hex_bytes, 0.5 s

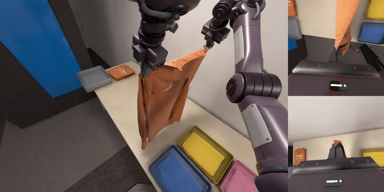R 368 214 618, 27 83 48, 59 25 -77, 3. L 0 214 334, -14 97 22, 58 26 -77, 3. Base. Head 0 45. Camera 847, 0 71 71, 100 0 0

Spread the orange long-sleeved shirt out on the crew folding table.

8107FC80A7FA8017FCF68807801800800800800FD780C807800800800
